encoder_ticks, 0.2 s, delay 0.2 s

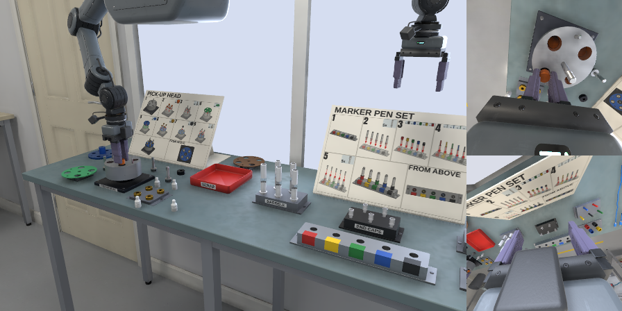R joints -45 121 18 101 -55 15 123, 434 -483 359, 0 0 -100, 0 -100 0, 94. L joints 8 70 -114 125 25 -52 5, -19 292 104, 0 0 -100, 96 29 0, 21. Torso joints 700. Base. Camera -607 -776 496, 69 65 -32, 68 -74 -2
1537,3420,2251,3203,1417,2217,3445,94,2139,2850,749,3468,2329,1452,2108,21,700,0,0,2048

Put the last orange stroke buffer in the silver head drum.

1537,3420,2251,3202,1417,2217,3445,94,2141,2839,756,3449,2308,1458,2123,0,700,0,0,2048
